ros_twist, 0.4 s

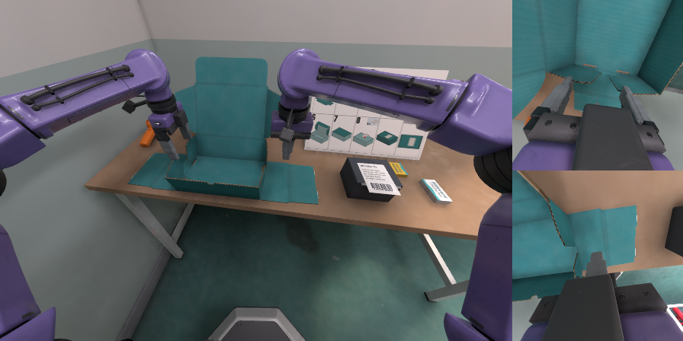R 515 -82 114, 9 -2 -100, -9 -100 1, 0. L 569 245 102, 5 -1 -100, -99 13 -6, 90. Base. Head 1 45. Camera 130 0 425, 71 1 -70, 1 -100 0

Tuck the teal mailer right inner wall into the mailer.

right_twist: {linear: {x: -0.045, y: -0.203, z: -0.094}, angular: {x: -0.03, y: 0.06, z: 0.05}}
right_gripper: {position: 0.000}
left_twist: {linear: {x: 0.000, y: 0.000, z: 0.000}, angular: {x: 0.00, y: 0.00, z: 0.00}}
left_gripper: {position: 0.090}
cmd_vel: {linear: {x: 0.000, y: 0.000}, angular: {z: 0.000}}
head: {pan: 0.00, tilt: 0.00}
